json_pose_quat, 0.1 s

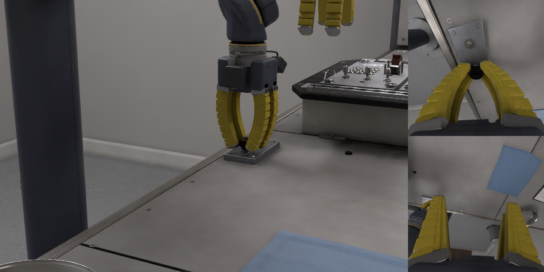R 591 -529 1030, 0 -1 -100, -20 -98 0, 110. L 478 -279 804, 1 -3 -100, 89 -45 2, 18. Camera 540 -1278 1103, -13 95 -27, 99 13 0
{"right": {"position": [0.591, -0.529, 1.030], "rotation": [0.003, 0.995, -0.100, 0.000], "gripper": 0.110}, "left": {"position": [0.478, -0.279, 0.804], "rotation": [0.012, 0.851, 0.525, -0.004], "gripper": 0.018}}

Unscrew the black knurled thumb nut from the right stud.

{"left": {"position": [0.479, -0.279, 0.804], "rotation": [0.017, 0.947, 0.321, -0.001], "gripper": 0.017}}
